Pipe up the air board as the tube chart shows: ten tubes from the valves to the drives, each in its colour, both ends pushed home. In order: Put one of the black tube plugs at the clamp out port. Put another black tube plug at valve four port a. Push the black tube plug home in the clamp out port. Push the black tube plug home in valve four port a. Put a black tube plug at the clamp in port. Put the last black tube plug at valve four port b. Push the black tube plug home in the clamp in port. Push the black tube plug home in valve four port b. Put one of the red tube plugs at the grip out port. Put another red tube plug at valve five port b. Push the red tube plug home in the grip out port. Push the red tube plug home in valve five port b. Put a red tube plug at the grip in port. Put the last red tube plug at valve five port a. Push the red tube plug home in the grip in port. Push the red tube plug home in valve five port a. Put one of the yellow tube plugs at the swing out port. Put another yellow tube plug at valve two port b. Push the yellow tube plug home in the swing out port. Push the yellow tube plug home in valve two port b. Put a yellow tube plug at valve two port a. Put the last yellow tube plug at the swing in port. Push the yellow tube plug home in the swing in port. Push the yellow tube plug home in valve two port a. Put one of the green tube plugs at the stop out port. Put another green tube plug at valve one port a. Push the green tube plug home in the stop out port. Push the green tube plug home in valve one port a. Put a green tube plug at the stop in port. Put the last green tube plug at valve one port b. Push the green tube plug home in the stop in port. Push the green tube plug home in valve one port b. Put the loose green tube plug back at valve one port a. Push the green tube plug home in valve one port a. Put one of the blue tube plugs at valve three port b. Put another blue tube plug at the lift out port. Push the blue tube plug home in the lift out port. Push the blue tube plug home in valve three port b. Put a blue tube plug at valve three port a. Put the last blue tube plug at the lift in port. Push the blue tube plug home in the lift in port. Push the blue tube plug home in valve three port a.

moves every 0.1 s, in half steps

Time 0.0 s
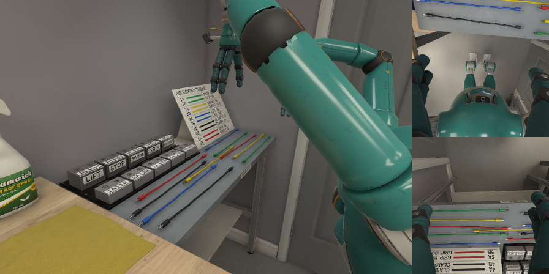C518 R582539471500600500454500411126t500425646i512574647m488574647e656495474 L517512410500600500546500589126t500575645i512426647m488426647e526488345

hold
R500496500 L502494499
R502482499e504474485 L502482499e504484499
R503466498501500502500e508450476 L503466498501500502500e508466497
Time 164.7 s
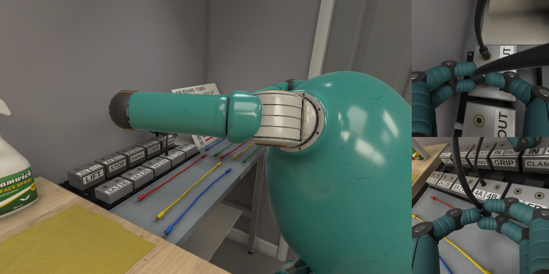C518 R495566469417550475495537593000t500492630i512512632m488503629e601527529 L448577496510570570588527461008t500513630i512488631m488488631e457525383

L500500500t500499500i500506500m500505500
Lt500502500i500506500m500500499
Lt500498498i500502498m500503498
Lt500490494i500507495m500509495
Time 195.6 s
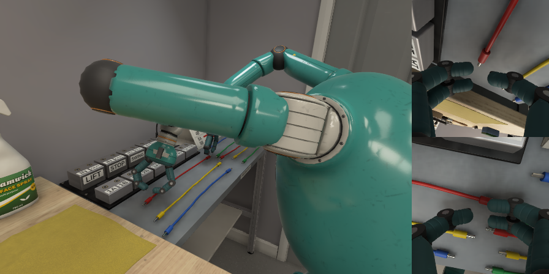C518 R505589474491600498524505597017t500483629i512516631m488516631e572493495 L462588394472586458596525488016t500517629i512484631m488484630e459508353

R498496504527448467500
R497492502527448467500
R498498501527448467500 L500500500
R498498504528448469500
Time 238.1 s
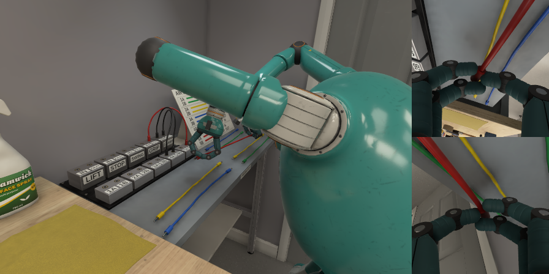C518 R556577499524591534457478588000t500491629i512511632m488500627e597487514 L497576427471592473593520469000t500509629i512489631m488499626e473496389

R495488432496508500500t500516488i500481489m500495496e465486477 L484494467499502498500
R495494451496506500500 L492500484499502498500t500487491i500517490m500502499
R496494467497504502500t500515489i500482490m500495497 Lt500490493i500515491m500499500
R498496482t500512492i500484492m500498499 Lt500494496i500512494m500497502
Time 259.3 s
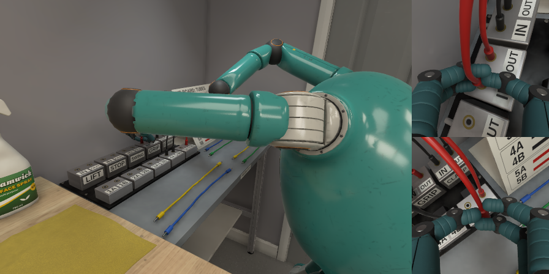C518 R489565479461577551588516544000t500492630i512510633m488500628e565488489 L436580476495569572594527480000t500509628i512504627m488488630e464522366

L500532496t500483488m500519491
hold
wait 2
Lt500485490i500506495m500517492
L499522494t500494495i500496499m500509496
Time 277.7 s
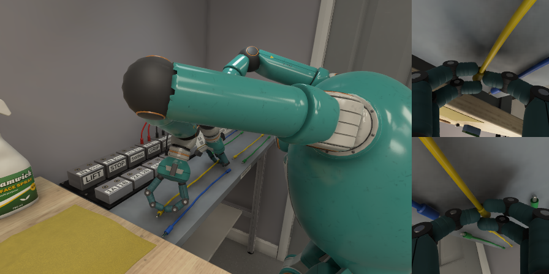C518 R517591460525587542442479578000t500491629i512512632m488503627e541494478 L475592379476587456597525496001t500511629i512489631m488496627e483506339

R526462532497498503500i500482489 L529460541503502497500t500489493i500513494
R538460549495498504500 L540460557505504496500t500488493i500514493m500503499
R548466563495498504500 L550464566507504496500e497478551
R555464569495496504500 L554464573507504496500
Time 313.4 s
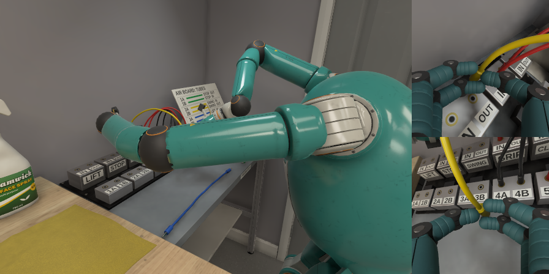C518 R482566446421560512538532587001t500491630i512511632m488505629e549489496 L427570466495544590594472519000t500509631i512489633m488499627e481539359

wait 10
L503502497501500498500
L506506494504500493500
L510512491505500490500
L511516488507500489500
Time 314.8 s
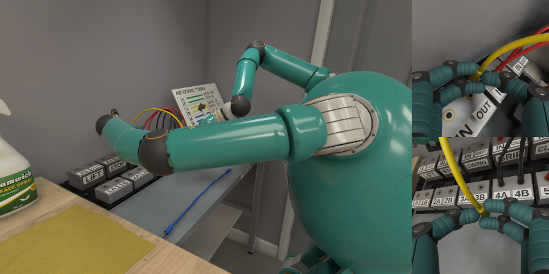C518 R482566446421560512538532587001t500491630i512511632m488505629e549489496 L428571465496542591593468519000t500509631i512489633m488499627e481541357

L511514488507500489500
L508510491504500493500
hold
hold
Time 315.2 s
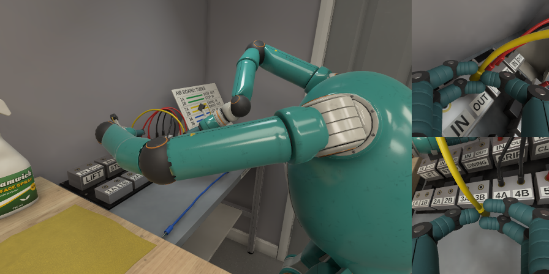C518 R482566446421560512538532587001t500491630i512511632m488505629e549489496 L430573463498539592591462518000t500509631i512489633m488499627e482544355

hold
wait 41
L501506502499500502500
L501510504495500504500
L501514504493500504500
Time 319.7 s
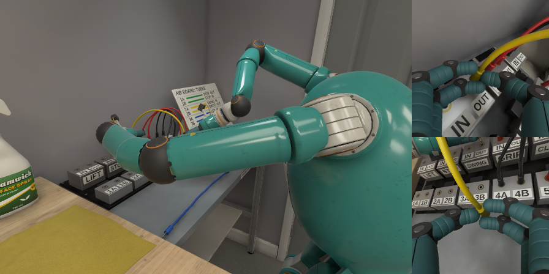C518 R482566446421560512538532587001t500491630i512511632m488505629e549489496 L430574464498540591591464518000t500509631i512489633m488499627e482544355

L501512502495500504500
L500514500
L500512500
L500510500
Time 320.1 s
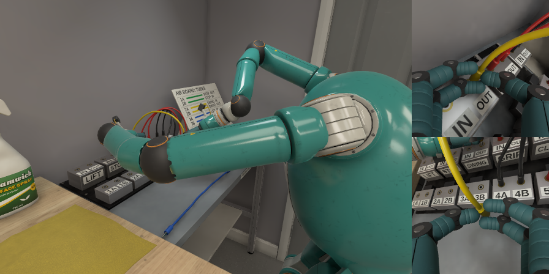C518 R482566446421560512538532587001t500491630i512511632m488505629e549489496 L430577464497542591592466519000t500509631i512489633m488499627e482544356

L499510498t500489492i500515492m500502499
L499512498t500488491i500516492m500503499
L499514498t500486490i500517491m500504498
L499516498t500485488i500518489m500505497
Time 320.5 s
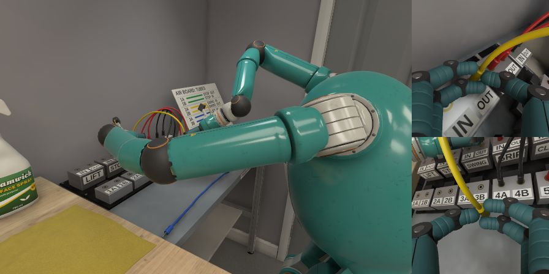C518 R482566446421560512538532587001t500491630i512511632m488505629e549489496 L430577464497542591592466519000t500509631i512489633m488500627e482545356

L499516496t500483487i500520488m500506496
Lt500482486m500506496
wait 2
L499508498t500485488i500518489m500504497
L500506500498500501500t500494493i500509493m500496500
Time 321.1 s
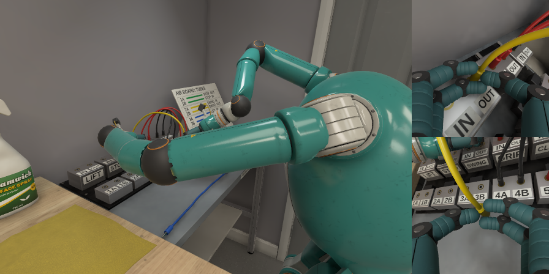C518 R483566446421560512538532587001t500491630i512511632m488505629e549489496 L430578464497542591592466519000t500509630i512489633m488501627e482545356

L500504500496500501500t500504498i500499497m500486503
L498504499494504506500t500508499i500495498m500485503
L498498499485510519500t500509500i500494499m500483505e495470510
L496496499476516530500m500484505
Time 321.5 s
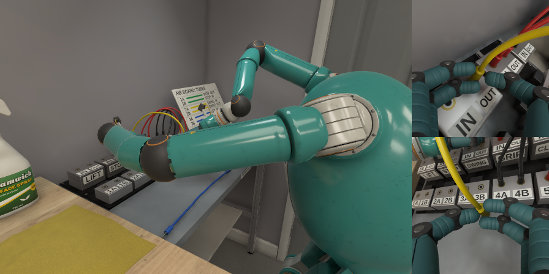C518 R482566446421560512538532587001t500491630i512511632m488505629e549489496 L430578463497547588595473517010t500515629i512485630m488491628e481542357

L496494501471524540500t500502500i500498500m500487504
L499496504470530545500m500494502
L500494506473534548500i500501500m500502500
L500496506477536547500m500504499
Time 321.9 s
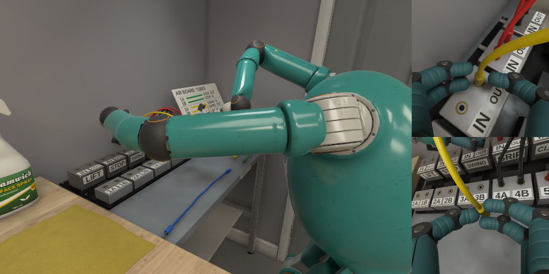C518 R482566446421560512538532587001t500491630i512511632m488505629e549489496 L429577464497564577600507499019t500518629i512483630m488480632e480534362

L502498506482532537500m500504499
L502500506487522527500t500496500i500504500m500504499
L501502504494512514500i500505501m500505500
Li500505500m500505500
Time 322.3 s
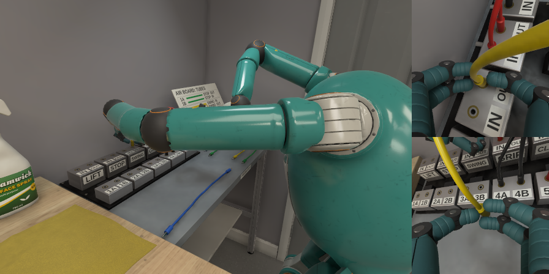C518 R482566446421560512538532587001t500491630i512511632m488505629e549489496 L430577465496570571594526480012t500515629i512487631m488485631e480531366

Lt500497501i500505500m500505500
L500500500500500500500t500497501i500505500m500505500
Lt500497500i500505500m500502500
Lt500501500i500505500m500500499
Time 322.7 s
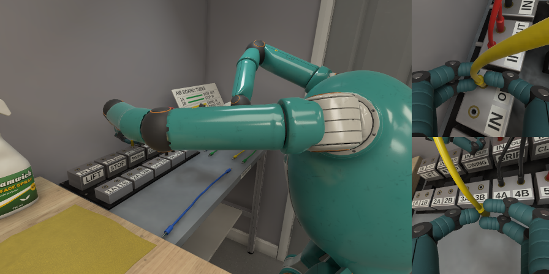C518 R482566446421560512538532587001t500491630i512511632m488505629e549489496 L430577465496570571594526479005t500512630i512492631m488489631e480531366

Lt500494496i500504497m500506497
Lt500488491i500508493m500512493
Lt500482487i500512491m500516490
Lt500483487m500517490
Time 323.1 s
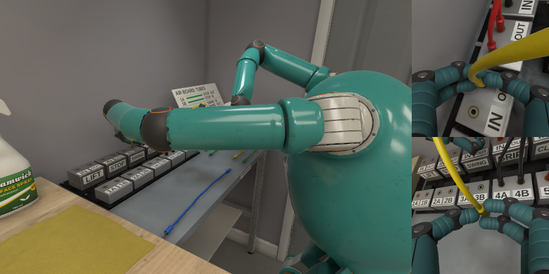C518 R482566446421560512538532587001t500491630i512511632m488505629e549489496 L430578465496570571594526479000t500510628i512500626m488489630e480531366

Lt500483488i500508496m500518490
Lt500486490i500505498m500516492
Lt500489493i500502500m500514494
Lt500492496i500500501m500511496
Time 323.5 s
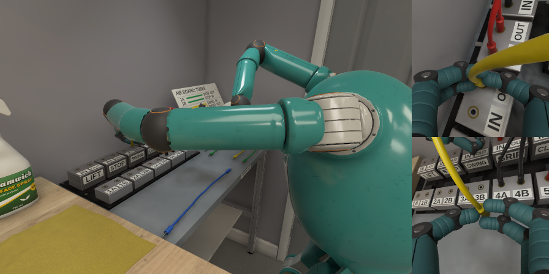C518 R482566446421560512538532587001t500491630i512511632m488505629e549489496 L430577465496570571594526479000t500510629i512501627m488489631e480531366

R500500500 Lt500492495
Lt500491495m500511495
L500506500
L500510500t500490494i500502499m500512495
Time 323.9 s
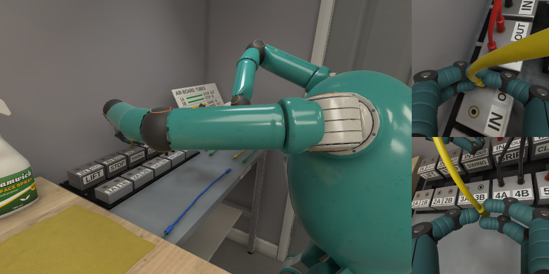C518 R482566446421560512538532587001t500491630i512511632m488505629e549489496 L430577465496570571594526479000t500510629i512500628m488489631e480531366

L500518500t500489493i500503498m500513494
L500524500t500488492i500504498m500515493
L499528498t500486490i500506496m500516491
L499532498t500485489i500507495m500518491
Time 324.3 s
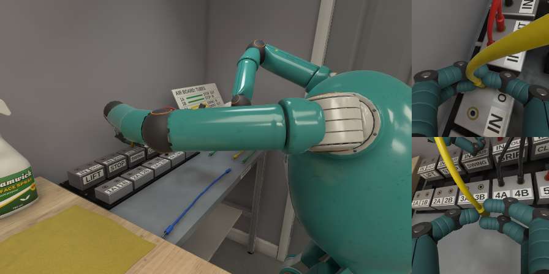C518 R483566446421560512538532587001t500491630i512511632m488505629e549489496 L430578465496569572594527480000t500509629i512501627m488488631e480532366

L499536498t500483488i500508495m500519490
L499536498t500482487i500508494m500520490
hold
hold
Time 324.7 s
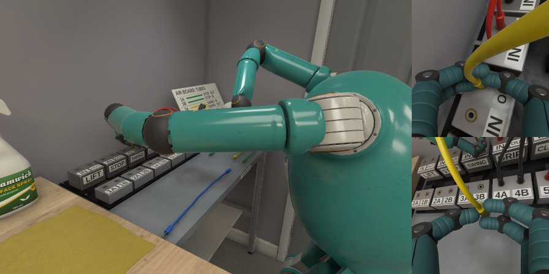C518 R483566446421560512538532587001t500491630i512511632m488505629e549489496 L430580465495569572594527480000t500508628i512502627m488488630e481533367

hold
L498526494t500485489i500505495m500518491
L498524494t500494495i500496499m500509496
L499518496t500505500i500486502m500500499
L498512494t500509502i500485503m500496501
L499504496t500510503i500486504
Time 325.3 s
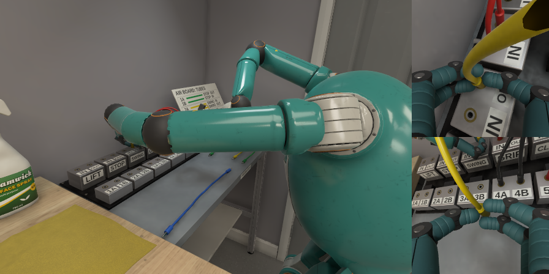C518 R483566446421560512538532587001t500491630i512511632m488505629e549489496 L430581465496570571594527479002t500511628i512495627m488487630e480533367

L499490496t500507501i500489503m500496501
L501482496t500503501i500493502m500498501
L501478491t500500499i500498500
L501474483t500499500m500501500
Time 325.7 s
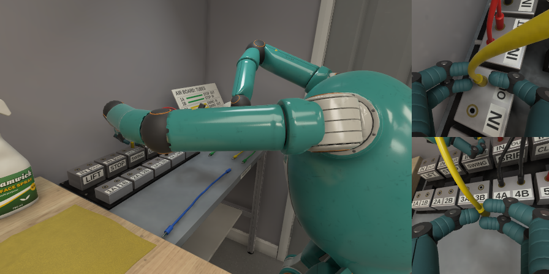C518 R482565446421559512538532587001t500491630i512511632m488505629e550489496 L430578464496570571594526479018t500519630i512483631m488483631e480532365

L501466470m500501500
R498502499 L504454459i500501500
R495502497 L503440449
R486502490 L499426444e499454444
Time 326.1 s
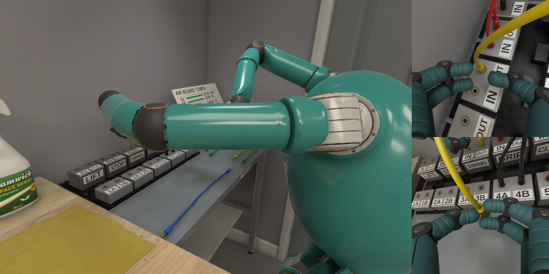C518 R482566446421560512538532587001t500491630i512511632m488505629e549489496 L430569457496570571594527480017t500518630i512483630m488484631e479526355

R473504479499500498500 L496418439
R454506466e478508461 L490412432
R439508458e472514450 L480410429
R428510451t500510493i500480483e468526443 L470420421
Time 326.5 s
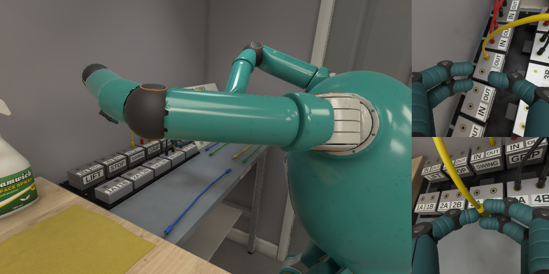C518 R473567439421560512538532587001t500491630i512511632m488505629e545491488 L428548441495570571594527480016t500517630i512484631m488484631e480516345

R423512446499500498500t500512492i500479482m500504504e469532439 L459436414
R422510451t500513491i500478481m500503504e473532439 L455450415
R428512457t500514490i500477480m500502503e476534442 L458468423
R436516469 L468484443
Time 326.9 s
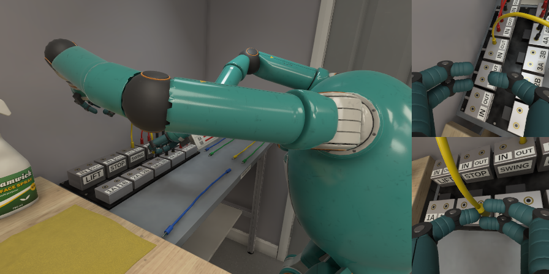C518 R458569430422561512539532587001t500491630i512511632m488505630e539498475 L420538425496570571594526480016t500517630i512484631m488484631e482512340

R445518483498500501500 L480490462
R458518498 L491494484
R471518507500500500500 L497498497
R480514510t500513491i500478481m500504504
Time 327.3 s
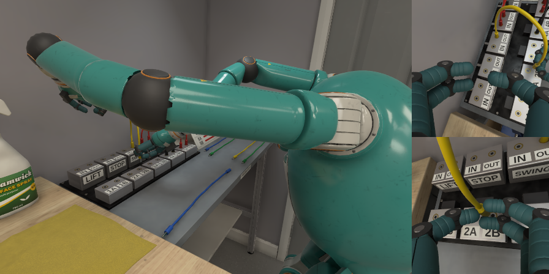C518 R447573427422562512539533586001t500491630i512511632m488505630e537505470 L417536418496570571594526480016t500517630i512484631m488484631e482511340

R488510508t500509494i500481484m500506504
R495506504i500480484
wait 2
R500500500
hold
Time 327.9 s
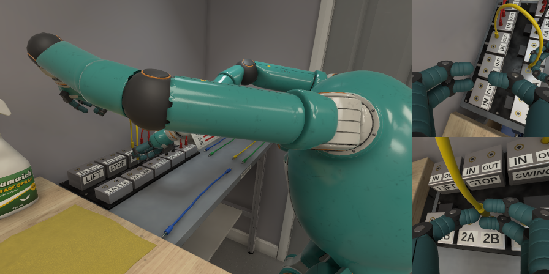C518 R445574428422562512539532586001t500491630i512511632m488505630e536506470 L417536418496570571594526479016t500517630i512484631m488484631e482511340

hold
R500506500499500498500
R499514498
R499522496499500498500
R499524496499500496500
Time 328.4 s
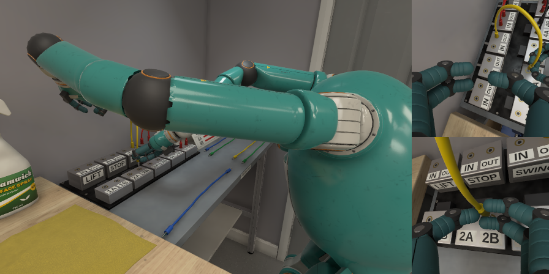C518 R445576428423562512539532586001t500491630i512511632m488505630e536508469 L417536418496570571594526479016t500517630i512484631m488484631e482511340

R499520498
R500516500
R502514499
R500512500
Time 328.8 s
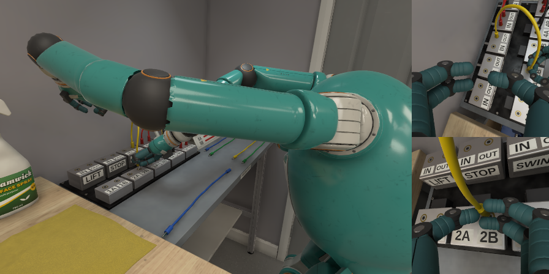C518 R445580428424563512540532586001t500490630i512511632m488505629e536510469 L417536418496570571594526479016t500517630i512484631m488484631e482511340

R500516500t500511493i500479483m500505505
R500514500i500480483m500506505
R500516500t500512492i500479483m500505505
Rt500513490i500478481m500503503
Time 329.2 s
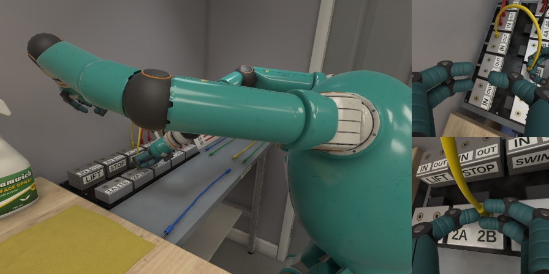C518 R445582428423563512540532586001t500491630i512511631m488505629e535512468 L417536418496570571594526479016t500517630i512484631m488484631e482511340

R500510500t500514490i500477481
hold
Ri500478482m500503504
hold
Rt500511492i500483488m500502503
Rt500504498i500493496m500501501
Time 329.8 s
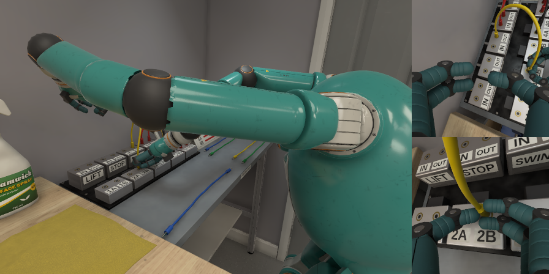C518 R445582428423563512540532586001t500491630i512511631m488505629e535512468 L417536418496570571594526479016t500517630i512484631m488484631e482511340

R500506500t500499500i500501500m500501500
R500504500499498498500t500498500i500502500m500503500
R498502501505494496500t500496500i500503500m500504500
R499496502517484493500t500495500i500504500m500505500
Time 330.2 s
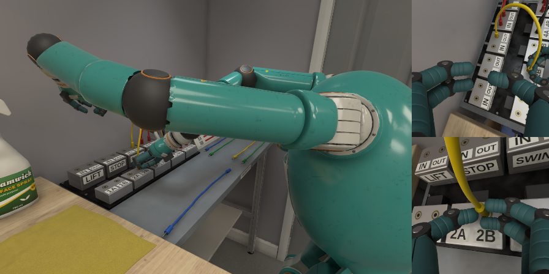C518 R445583428424564511539530587005t500488630i512513631m488507629e535512469 L417536418496570571594526480016t500517630i512484631m488484631e482511340

R501492502529472487500t500493500i500506499m500508501
R499490504539464484500t500496500i500504499m500509502
R497492505545460482500i500500499m500509502
R496496501546458486500
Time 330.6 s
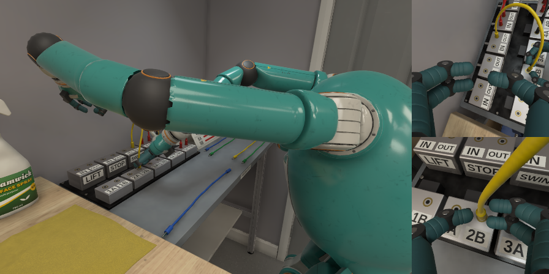C518 R445581428429569510517502599017t500483630i512518631m488516630e536507466 L417536418496570571594526480016t500517630i512484631m488484631e482511340

R498498499545458490500i500498500m500501501
R498498499538464493500
R496498501526474496500t500506500i500496500m500496500
R498500499514486498500t500505500i500495500m500495500
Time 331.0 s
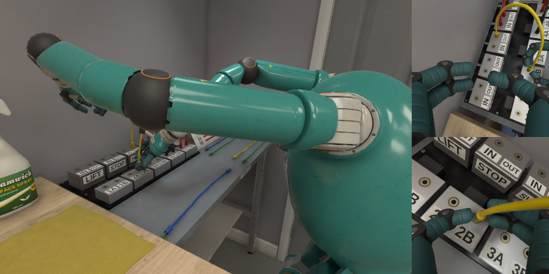C518 R444581428430570511490475596015t500484630i512516630m488517631e536505464 L417536418496570571594526480016t500517630i512484631m488484631e482511340

Ri500495500m500495500
R501502498t500503500i500495500m500495500
Rt500503500i500495500m500495500
Rt500503500i500495500m500497500
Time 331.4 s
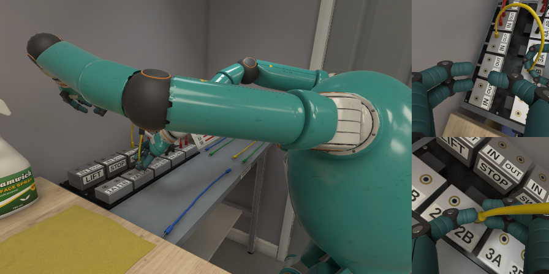C518 R444581428430570511488473596006t500488630i512510631m488512631e536505463 L417536418496570571594526480016t500517630i512484631m488484631e482511340

Rt500498499i500495500m500500499
Rt500498499i500495500
Ri500495500
R500504500i500494500
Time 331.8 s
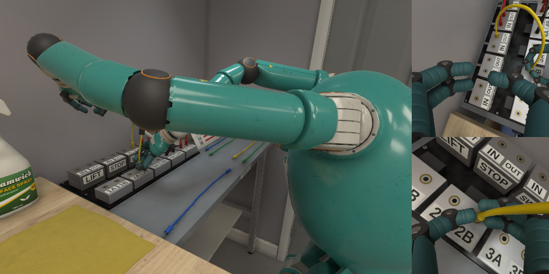C518 R444581428430570511488473596005t500487629i512505631m488512631e536505463 L417536418496570571594526479016t500517630i512484631m488484631e482511340

R500508500t500504498i500497498m500497499
R499512498t500511494i500493494m500491496
R499514498t500517489i500489490m500486492
R500518500t500517488i500488491m500485491
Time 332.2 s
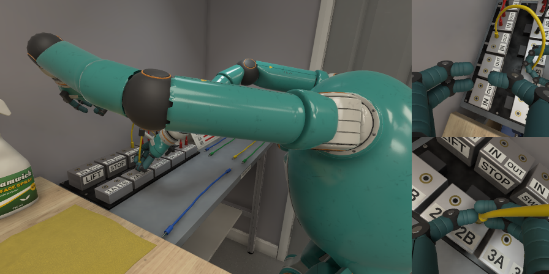C518 R444582427429570511488473596000t500489628i512500628m488512631e536506463 L417536418496570571594526480016t500517630i512484631m488484631e482511340

R501522502t500517488i500489493m500483490
R501526504t500516489
R504530505
R504532505m500481490
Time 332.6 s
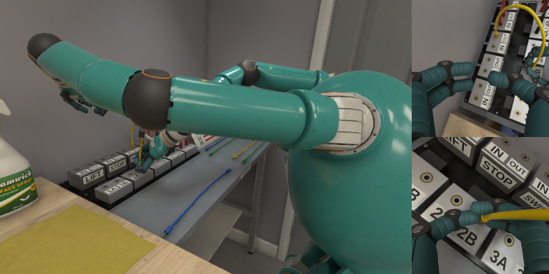C518 R444583427429570511488473596000t500491627i512497626m488514631e536507462 L417536418496570571594526480016t500517630i512484631m488484631e482511340

R504532505
R504532505
hold
hold
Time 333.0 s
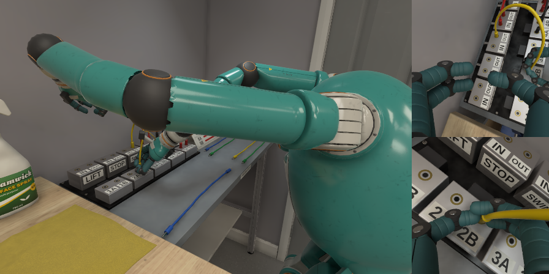C518 R444584427429570511488473596000t500491627i512497626m488514631e535508462 L417536418496570571594526480016t500517630i512484631m488484631e482511340

hold
R504520505t500515491m500481490
R504518505t500510494i500499498m500486492
R504516505t500500499i500510502m500495497
R504512505t500492503i500517504m500501499
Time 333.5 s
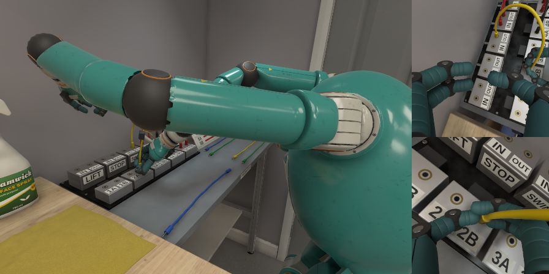C518 R444585427430570511488473596000t500491627i512498626m488514631e535508462 L417536418496570571594526480016t500517630i512484631m488484631e482511340

R504506505t500491504i500519505m500502500
R504500505t500492503i500520505e502490499
R504494507i500520505
R507488508i500517504 L502500501
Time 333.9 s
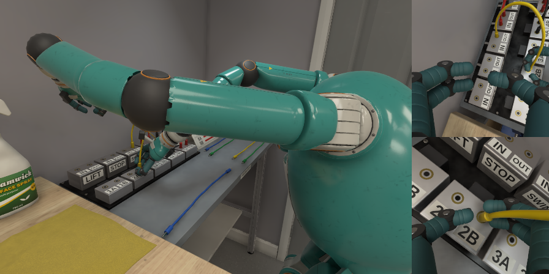C518 R444584427430570511488473596014t500483630i512511629m488518631e536507462 L417536418496570571594526480016t500517630i512484631m488484631e482511340

R514478504i500511503 L515500500494498502500
R523470501500500500500i500499500 L532502496488496502500
R539464505501498496500i500493499 L558500493482494501500
R553458515503498489500t500501500 L582500489473490502500
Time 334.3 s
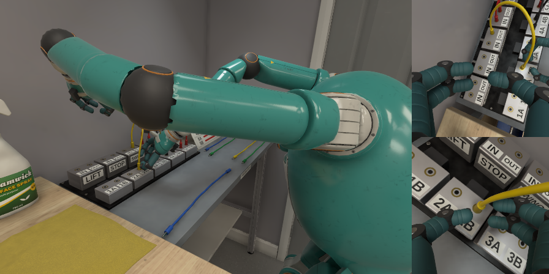C518 R449579428430571511488473596020t500482629i512523632m488517631e537499465 L421536418494574567594526480016t500517630i512484631m488484631e484509334

R566452530507498481500i500495499 L607498488465488502500
R576452542509496476500 L622502488461488502500
R583458554510494472500 L622514488459486502500
R591472564510494465500 L616530489459486502500e508470500
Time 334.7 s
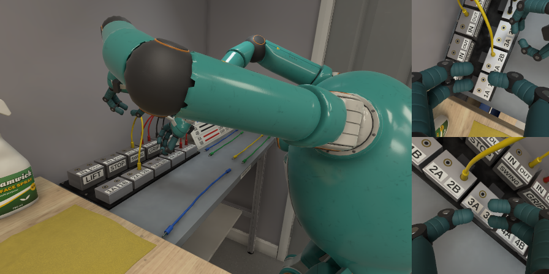C518 R466568436442580513479470593016t500483630i512517631m488516631e544485476 L448537414486590541596523483016t500517630i512484631m488484631e489501325

R594488567512494463500 L610548491457486503500e499476517
R596500569514494464500 L602564492457486503500e490486535
R599510570514494464500 L596578492457486503500e482496550
R597512571512494463500 L594584492459486502500
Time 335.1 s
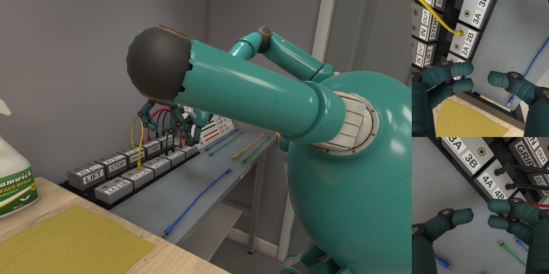C518 R487567451462591518467468589016t500483630i512516631m488516631e552477488 L470550412480597510597521486016t500517630i512484631m488484631e487497332

R600518572512494463500 L592590493459486502500
R600520572512492463500e529492541 L590588493459486502500
R600518572514492462500 L582578494463486503500
R599516570514494464500 L569566493470488503500
